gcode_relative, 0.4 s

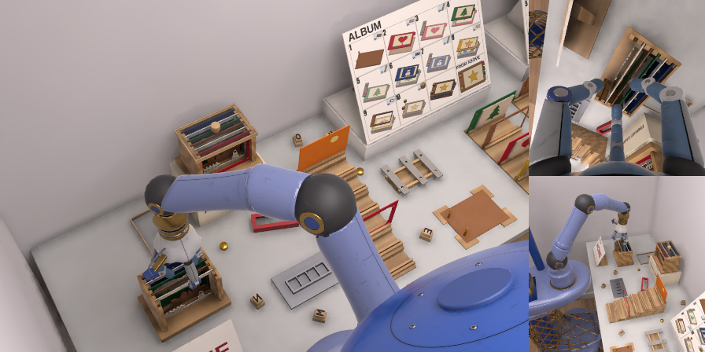R 493 164 175, -9 1 -100, 99 -13 -9, 45, tips 0 -31 147, 26 16 146, -26 15 146. Base. Camera -142 461 1424, 47 -37 -80, -63 -78 0

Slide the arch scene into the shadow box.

G91 G1 X-20.5 Y-72.6 Z14.8 A0.1 B-0.2 C0.0 S45.7
